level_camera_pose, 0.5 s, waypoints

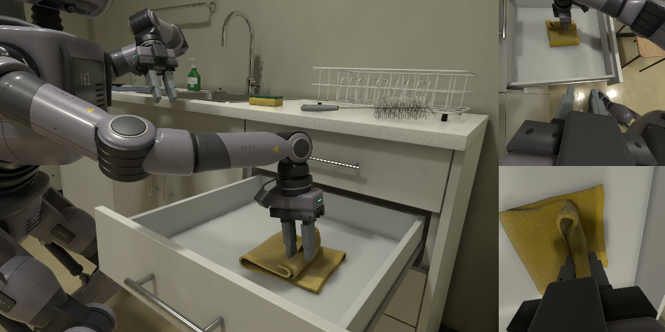R 116 330 590, 15 98 -10, 80 -18 -56, 28. L -201 55 812, 34 82 -46, -80 0 -60, 28. Camera 998, 1 26 97, 100 -5 0
R529582398515598490580482444028 L450514453534582454420500440028

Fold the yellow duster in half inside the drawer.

R529574398515598490580482444028 L450514453535582455421500439028
